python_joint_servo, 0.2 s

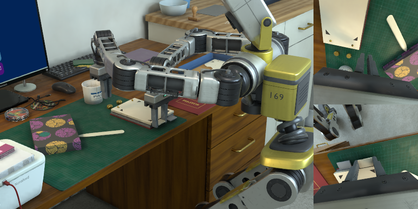R joints 89 -9 -91 87 -91 89 103, 334 132 25, 0 0 -100, 13 99 0, 39. L joints 97 28 -90 72 95 -96 -145, 540 161 97, 0 0 -100, 15 99 0, 10. Torso joints 230. Base. Camera -524 1561 843, 47 -78 -41, -86 -52 -1
right.servo_j([1.562, -0.154, -1.596, 1.512, -1.581, 1.546, 1.801])
right.gripper.move(0.039)
left.servo_j([1.691, 0.491, -1.563, 1.253, 1.651, -1.667, -2.523])
left.gripper.move(0.010)
torso.move(0.230)
base.move(0.000, 0.000, 0.000)

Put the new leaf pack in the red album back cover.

right.servo_j([1.556, -0.157, -1.600, 1.502, -1.579, 1.545, 1.796])
right.gripper.move(0.029)
